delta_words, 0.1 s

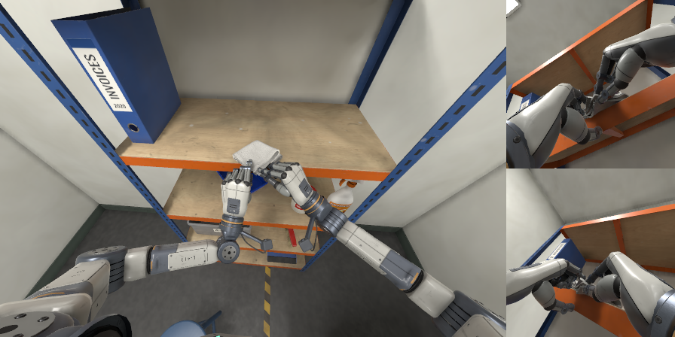R 26 355 309, -78 20 59, -16 -98 12, 0, tips 14 37 125, 16 52 126, 6 45 63, -10 43 56, -22 42 51. L -9 378 335, 24 4 97, 1 100 -5, 28, tips 15 -17 124, 15 -77 125, 6 -43 75, -10 -40 66, -22 -39 60. Camera 1666, 0 74 67, 100 0 0

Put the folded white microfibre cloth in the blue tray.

Rt503518493i503481492m500500500r500500500l500499500 L right 3 near 2 tipaway 0 close 1t500500500i499500500m500500500r500500500l501500500
